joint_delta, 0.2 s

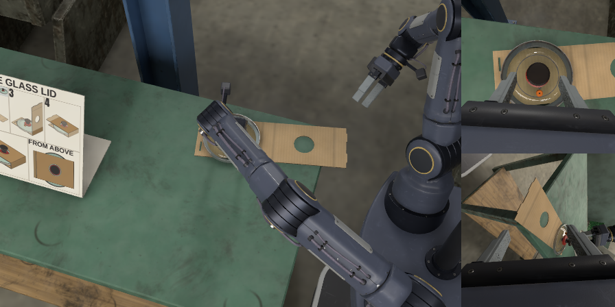R joints 34 9 -38 116 37 82 -62, 260 -370 104, 39 70 -59, 29 52 81, 93. L joints -23 69 17 47 -8 59 -56, 586 -189 81, 2 -50 -86, -100 -4 0, 68. Torso joints 480. Camera 290 665 1394, 17 -50 -85, -95 -30 -1

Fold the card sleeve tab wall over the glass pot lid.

R542563499495544539428495 L514471504534503497494500
